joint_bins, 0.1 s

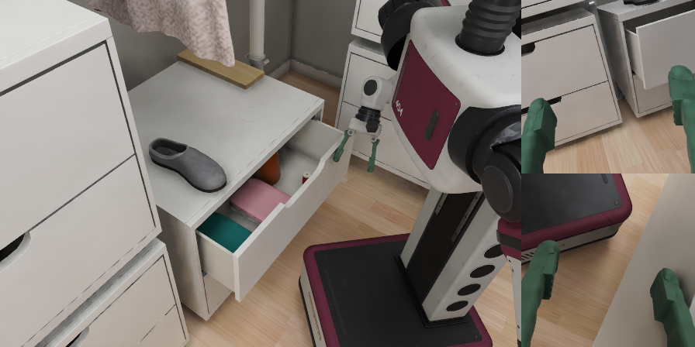R joints -59 35 92 -78 45 -125, 55 -295 171, 32 49 -81, 85 -53 2, 83. L joints -11 43 61 141 -82 62, 299 326 232, 53 -84 -7, -84 -54 3, 100. Torso joints 494. Camera 461 520 1020, -12 -69 -72, -99 15 1

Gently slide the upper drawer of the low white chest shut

129 127 126 137 122 131 214 128 128 128 128 128 128 255 128
